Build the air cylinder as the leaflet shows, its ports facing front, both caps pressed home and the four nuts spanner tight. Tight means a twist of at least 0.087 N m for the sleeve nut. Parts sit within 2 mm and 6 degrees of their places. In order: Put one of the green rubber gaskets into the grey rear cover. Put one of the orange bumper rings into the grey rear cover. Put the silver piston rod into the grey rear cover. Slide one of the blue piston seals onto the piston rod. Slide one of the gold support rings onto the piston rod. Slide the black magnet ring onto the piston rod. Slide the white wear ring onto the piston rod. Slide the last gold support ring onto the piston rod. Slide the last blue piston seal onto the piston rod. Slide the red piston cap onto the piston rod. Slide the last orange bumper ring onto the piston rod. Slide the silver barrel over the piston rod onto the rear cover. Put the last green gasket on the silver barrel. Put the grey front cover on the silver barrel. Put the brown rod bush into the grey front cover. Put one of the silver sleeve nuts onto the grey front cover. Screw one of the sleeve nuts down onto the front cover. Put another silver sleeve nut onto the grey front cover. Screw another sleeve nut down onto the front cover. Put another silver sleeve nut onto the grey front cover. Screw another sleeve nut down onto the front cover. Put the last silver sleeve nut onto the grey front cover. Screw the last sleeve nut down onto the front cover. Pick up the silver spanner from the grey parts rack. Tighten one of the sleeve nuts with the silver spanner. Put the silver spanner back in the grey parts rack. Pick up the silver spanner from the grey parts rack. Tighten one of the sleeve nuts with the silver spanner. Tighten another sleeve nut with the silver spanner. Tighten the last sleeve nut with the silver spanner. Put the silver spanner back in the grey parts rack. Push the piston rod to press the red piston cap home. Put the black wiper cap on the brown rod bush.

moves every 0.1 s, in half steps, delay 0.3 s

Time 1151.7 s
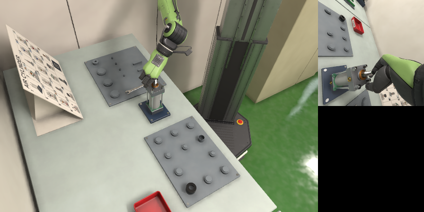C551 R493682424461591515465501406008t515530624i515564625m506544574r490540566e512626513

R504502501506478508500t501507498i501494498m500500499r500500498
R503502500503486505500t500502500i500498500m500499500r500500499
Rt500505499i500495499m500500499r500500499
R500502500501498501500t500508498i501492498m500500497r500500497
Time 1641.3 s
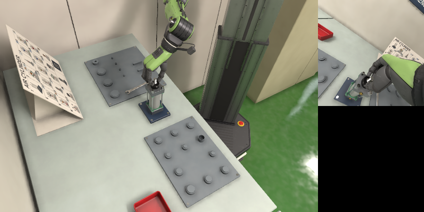C551 R500677422500600500411500455021t515529624i524565625m506565625r490540566e521638507

R500508500
R500510500500496500500
R500512500500494500500
R501512501
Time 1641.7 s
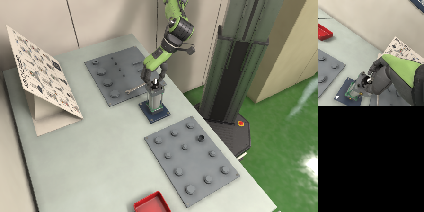C551 R500678422500600500411500455035t515522625i524572625m506572625r490540566e521638508

R501512501500496500500
R500508500
R500506500500498500500
hold
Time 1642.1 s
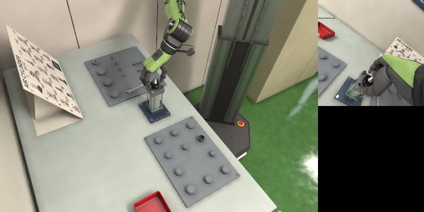C551 R500680422500600500412500453042t515519625i524575625m506575625r490540566e522638508

hold
hold
hold
hold
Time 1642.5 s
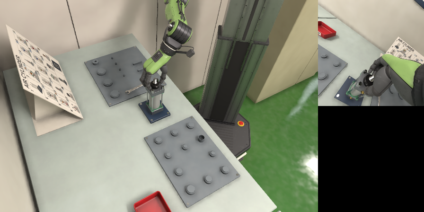C551 R500681422500600500413500451042t515519625i524575625m506575625r490540566e522638509

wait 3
Rt500507500i500495500m500495500
hold
Rt500507500i500495500m500495500
Rt500501500i500495500m500495500
Ri500495500m500497500
Rt500504499i500499500m500499499
Rt501510498i500498499m500497498r500500499
